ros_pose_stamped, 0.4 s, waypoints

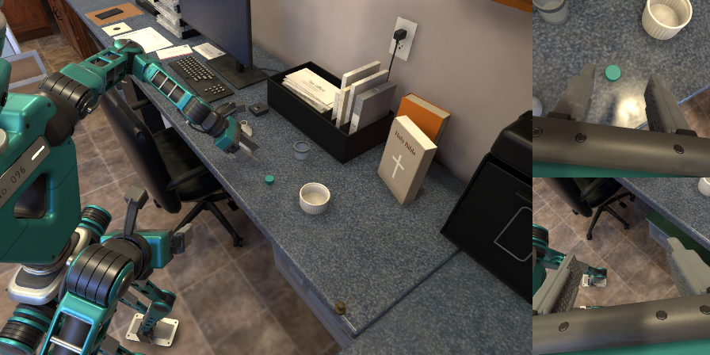R 351 -28 304, -9 75 -65, 99 14 3, 94. L 434 398 129, 69 9 -71, 14 -99 2, 56. Camera 611 -366 837, -12 68 -72, 99 17 -1
right_pose: {position: {x: 0.3515, y: -0.0284, z: 0.3039}, orientation: {x: -0.590, y: -0.691, z: -0.285, w: 0.305}}
right_gripper: {position: 0.0940}
left_pose: {position: {x: 0.4341, y: 0.3982, z: 0.1289}, orientation: {x: -0.923, y: -0.068, z: -0.377, w: 0.020}}
left_gripper: {position: 0.0560}

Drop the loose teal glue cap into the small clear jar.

right_pose: {position: {x: 0.3515, y: -0.0284, z: 0.3039}, orientation: {x: -0.589, y: -0.691, z: -0.285, w: 0.306}}
left_pose: {position: {x: 0.4831, y: 0.4105, z: 0.0236}, orientation: {x: -0.923, y: -0.088, z: -0.372, w: 0.038}}
